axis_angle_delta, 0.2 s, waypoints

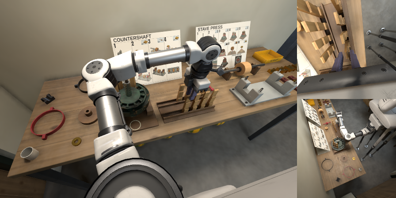R 574 -312 984, 0 0 -100, -100 0 0, 22. Base. Camera 245 -21 1417, 63 -17 -76, -26 -96 0

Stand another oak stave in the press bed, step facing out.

position: 0.0 0.0 -0.5; rotation: -0.85 -0.44 0.27 0.1
base: 0.0 0.0 0.0
